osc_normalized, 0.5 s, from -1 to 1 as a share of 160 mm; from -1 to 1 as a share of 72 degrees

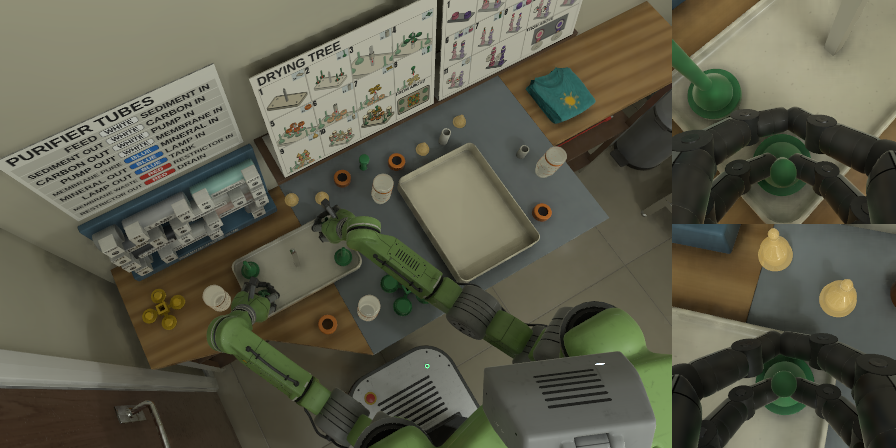R 640 46 80, 55 15 -82, 27 -96 0, 0, tips 18 -6 143, 18 3 141, -18 10 144, -18 -10 144. L 540 282 82, 41 -41 -82, -71 -71 0, 0, tips 18 6 143, 18 -3 141, -18 -11 144, -18 10 145. Base. Camera 213 228 1397, 29 -15 -95, -47 -88 -1

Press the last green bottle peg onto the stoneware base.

[-0.002, 0.002, -0.097, 0.000, 0.000, 0.000, 1.00, 0.000, 0.000, 0.000, 0.000, 0.000, 0.000, 0.000, 0.000, 0.000, 0.000, 0.000, 0.000, -0.002, 0.001, -0.096, 0.000, 0.000, 0.000, 1.00, 0.000, 0.000, 0.000, 0.000, 0.000, 0.000, 0.000, 0.000, 0.000, 0.000, 0.000, 0.000, 0.000, 0.000, 0.000]
